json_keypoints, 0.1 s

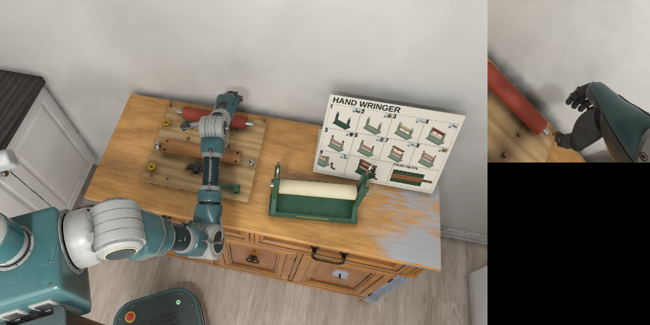R 521 -511 184, 24 -34 -91, 89 -29 34, 57, tips 15 11 124, 21 83 126, 4 82 126, -13 83 122, -28 85 109. Base. Camera -254 -348 1256, 47 -12 -88, -29 -96 -2
{"arm": {"points": [493.0, -470.1, 292.9, 487.1, -499.6, 170.6, 555.6, -521.7, 196.6], "thumb": [14.9, 11.1, 124.2], "index": [20.8, 82.7, 125.6], "middle": [4.0, 82.4, 125.6], "ring": [-12.6, 82.8, 121.6], "little": [-27.7, 84.9, 109.3]}, "base": [0.0, 0.0, 0.000]}

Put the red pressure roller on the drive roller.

{"arm": {"points": [532.8, -453.1, 259.6, 526.9, -471.5, 135.1, 594.0, -498.8, 159.4], "thumb": [14.7, 11.7, 124.1], "index": [20.8, 83.3, 125.6], "middle": [4.0, 82.3, 125.6], "ring": [-12.1, 82.6, 121.6], "little": [-27.8, 85.2, 109.3]}, "base": [0.0, -0.1, 0.000]}
